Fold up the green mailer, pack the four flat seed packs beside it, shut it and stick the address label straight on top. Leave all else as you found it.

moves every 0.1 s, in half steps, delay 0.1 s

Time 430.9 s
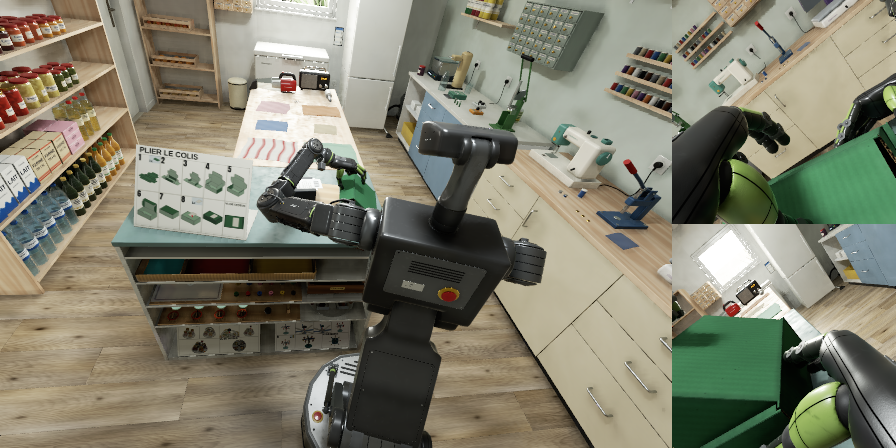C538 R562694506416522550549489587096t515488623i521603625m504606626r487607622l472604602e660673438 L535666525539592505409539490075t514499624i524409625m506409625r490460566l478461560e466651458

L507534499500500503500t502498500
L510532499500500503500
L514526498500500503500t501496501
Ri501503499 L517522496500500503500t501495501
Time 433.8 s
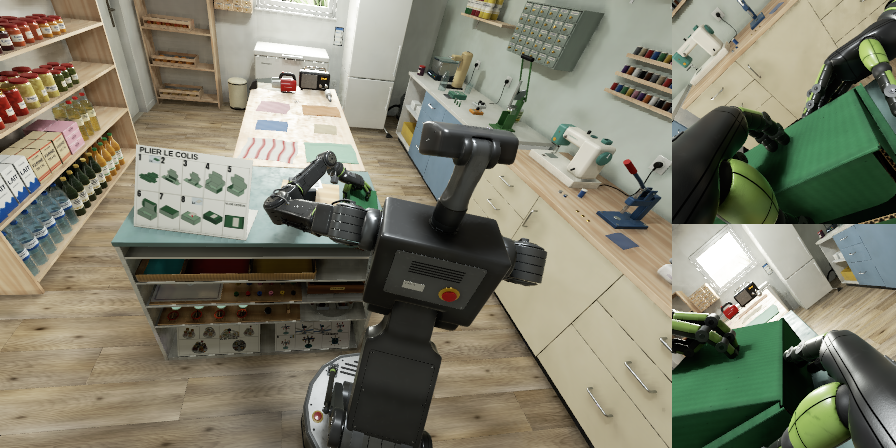C538 R563694506417522551550489586096t515488623i521604625m504607626r487607622l472604602e660674438 L542682525522597505403523490074t515497625i524409625m506407625r490460566l478461560e470655460

Lm500503500
Ri501498501
Lt501497500i500501500m500502500
Ri501497501 L502506496t500494500i500504500m500503500r500500499l501500499
L500508497t500492500m500504500r500500497l501500497
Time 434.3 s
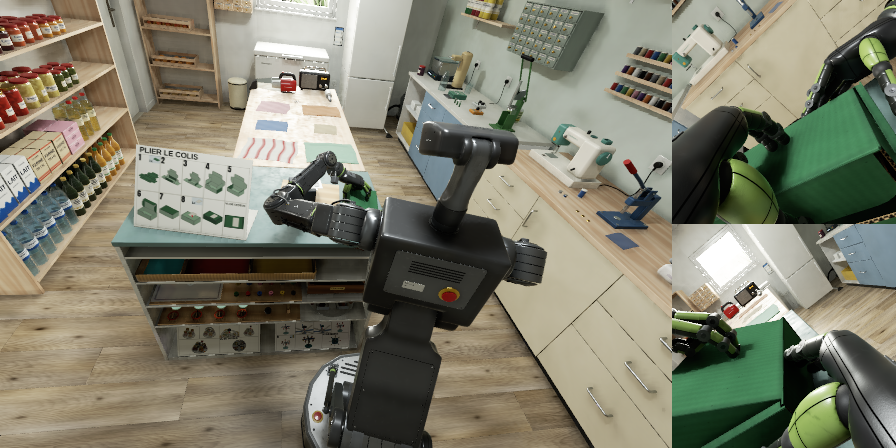C538 R563694506417522551550489586096t515488623i521605624m504607626r487607622l472604602e660674438 L542682525522597505403522490075t515498624i524409625m506407624r490460566l479461559e471655460

Ri501498501 L500510497498500501500
L500512497m500504501r500500497l500500497
L500512497t501494501r500500497
Lt501496501i500502501m500503501r500500497l500499498
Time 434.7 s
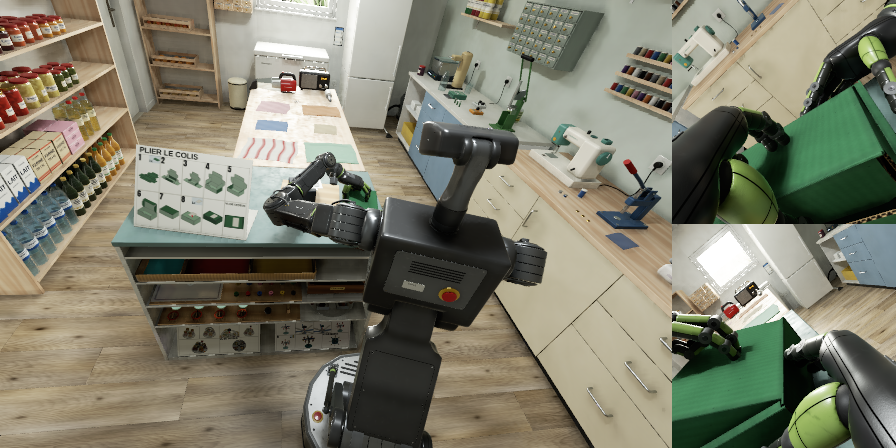C538 R562694506417522551550489586096t515488623i521606624m504607626r487607622l472604602e660674438 L541683525523597505403523490073t515497624i524410625m506407624r490460562l479461556e470655460

L502506496t500497501m500502501r500499498
Lt501495500
Lt501491500i500503500m500504500r500499500
Lt499503500i500501500m500501500l501500500
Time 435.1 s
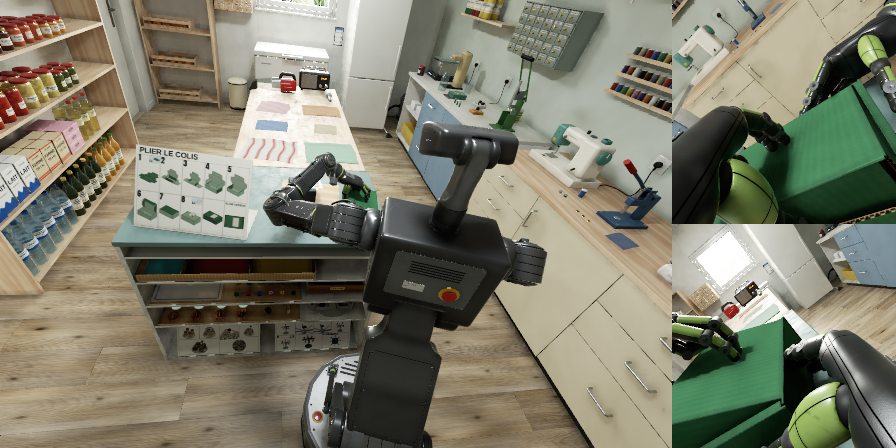C538 R562694506417522551550489586096t515488623i521606624m504607626r487607622l472604602e660674438 L541683525523597505403523490075t514499624i524410626m506407625r490459560l479460555e470655460

Lt498512499i500499500m500501500
Lt497517496m500500501
Ri500497501 Lt497520493i500501500
Lt498518491
